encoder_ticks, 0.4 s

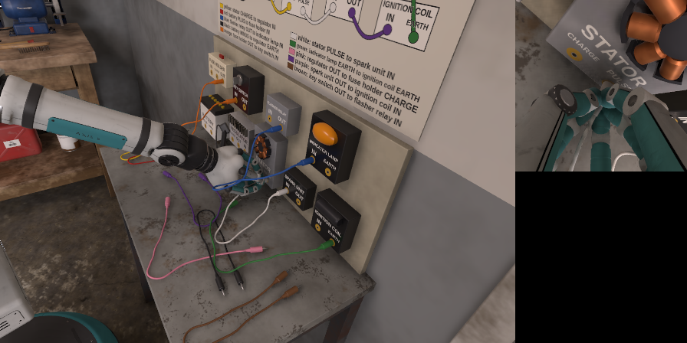R joints 26 11 106 28 11 64, 684 -272 53, 76 -26 -60, -38 -92 -8, 5, tips 0 -10 147, 9 -3 147, 5 9 148, -7 9 148, -12 -5 147. Torso joints 347. Base. Camera 217 -711 553, 59 55 -59, 71 -70 5
2339,2171,3257,2371,2178,2774,5,0,-10,147,9,-3,147,5,9,148,-7,9,148,-12,-5,147,347,0,0,2048

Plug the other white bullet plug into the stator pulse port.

2339,2167,3264,2381,2173,2764,0,0,0,142,-5,2,139,-3,-4,139,3,-4,139,2,1,139,347,0,0,2048
